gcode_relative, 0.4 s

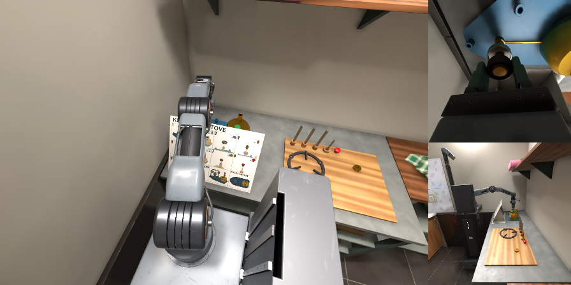R 198 -612 145, 0 0 -100, -99 -14 0, 46. Base. Head -75 52. Camera -40 94 836, 16 -59 -79, -97 -26 0

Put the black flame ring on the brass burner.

G91 G1 X0.2 Y0.0 Z-2.7 A0.0 B0.0 C0.0 S58.0
